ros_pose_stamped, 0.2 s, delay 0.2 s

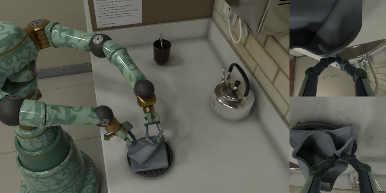R 569 46 56, 45 31 -84, -67 74 -8, 0, tips 0 -2 97, 0 9 97. L 646 60 105, 57 -46 -68, 77 59 24, 0, tips 0 3 97, 0 -8 97. Camera 899 -394 868, -37 57 -73, 84 54 0
right_pose: {position: {x: 0.5686, y: 0.0462, z: 0.0560}, orientation: {x: -0.354, y: 0.891, z: 0.065, w: 0.278}}
right_gripper: {position: 0.0000}
right_thumb: {thumb_x: 0.0000, thumb_y: -0.0020, thumb_z: 0.0969}
right_index: {index_x: 0.0000, index_y: 0.0088, index_z: 0.0971}
left_pose: {position: {x: 0.6459, y: 0.0603, z: 0.1048}, orientation: {x: 0.448, y: 0.801, z: -0.067, w: 0.391}}
left_gripper: {position: 0.0000}
left_thumb: {thumb_x: 0.0000, thumb_y: 0.0027, thumb_z: 0.0973}
left_index: {index_x: 0.0000, index_y: -0.0081, index_z: 0.0974}

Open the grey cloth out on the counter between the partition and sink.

right_pose: {position: {x: 0.5499, y: 0.0552, z: 0.0961}, orientation: {x: -0.475, y: 0.835, z: 0.028, w: 0.277}}
right_thumb: {thumb_x: 0.0000, thumb_y: 0.0137, thumb_z: 0.0873}
right_index: {index_x: 0.0000, index_y: -0.0147, index_z: 0.0843}
left_pose: {position: {x: 0.6359, y: 0.0893, z: 0.1364}, orientation: {x: 0.551, y: 0.752, z: 0.009, w: 0.361}}
left_gripper: {position: 0.0004}
left_thumb: {thumb_x: 0.0000, thumb_y: -0.0140, thumb_z: 0.0872}
left_index: {index_x: 0.0000, index_y: 0.0157, index_z: 0.0835}
